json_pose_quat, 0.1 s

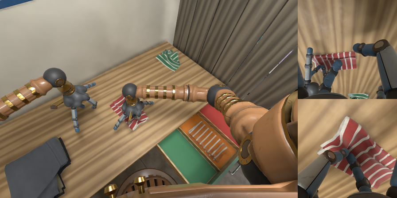R 542 -38 866, 1 0 -100, 92 40 0, 0, tips 0 -8 181, 146 0 157, 0 10 181, -146 0 157. L 608 218 998, 5 -13 -99, 39 92 -10, 44, tips 0 32 179, 146 0 158, 0 -32 179, -146 0 158. Base. Head -15 57. Camera 106 -16 1739, 52 -14 -84, -26 -97 0
{"right": {"position": [0.542, -0.038, 0.866], "rotation": [0.003, 0.547, 0.837, 0.001], "gripper": 0.000, "thumb": [0.000, -0.008, 0.181], "index": [0.146, 0.000, 0.157], "middle": [0.000, 0.010, 0.181], "ring": [-0.146, 0.000, 0.157]}, "left": {"position": [0.608, 0.218, 0.998], "rotation": [0.038, 0.196, 0.978, -0.058], "gripper": 0.044, "thumb": [0.000, 0.032, 0.179], "index": [0.146, 0.000, 0.158], "middle": [0.000, -0.032, 0.179], "ring": [-0.146, 0.000, 0.158]}, "base": [0.000, 0.000, 0.000], "head": [-0.261, 0.995]}

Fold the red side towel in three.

{"right": {"position": [0.533, -0.043, 0.872], "gripper": 0.032, "thumb": [0.000, -0.027, 0.179], "middle": [0.000, 0.029, 0.179]}, "left": {"index": [0.146, 0.000, 0.157], "middle": [0.000, -0.031, 0.179]}}
